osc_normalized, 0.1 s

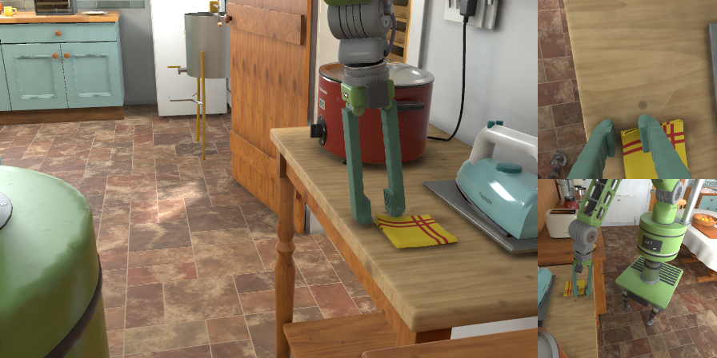R 734 -125 908, 12 -12 -99, 70 -70 17, 33. Camera -81 -431 1287, 78 50 -36, 54 -84 1

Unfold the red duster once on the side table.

[0.000, 0.000, -0.015, 0.000, 0.000, 0.000, 0.54]
